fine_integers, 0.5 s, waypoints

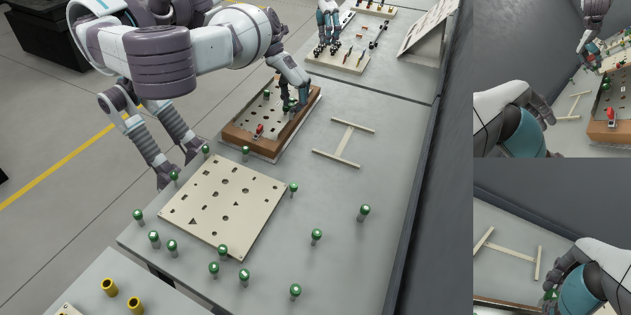R 597 65 988, 3 1 -100, 98 -21 3, 13, tips 22 39 153, 34 72 155, 8 74 154. L 523 484 1028, 29 -29 -91, -64 65 -41, 50, tips 21 -23 154, 30 -93 154, 6 -93 154. Base. Camera 925 -699 1567, -41 57 -71, 82 58 0
59700,6489,98828,24293,19680,451,1338,2152,3929,15258,3392,7218,15474,826,7397,15399,52270,48417,102841,-11083,27040,-5753,4973,2061,-2320,15353,3012,-9323,15436,610,-9343,15416,0,0,0

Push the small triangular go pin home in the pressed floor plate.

48216,10161,97862,26137,16995,290,0,2344,5467,14788,3202,6307,15168,803,6653,15060,52260,48426,102861,-11082,27030,-5762,4940,2078,-2313,15350,3009,-9326,15433,613,-9346,15411,-1,-18,0
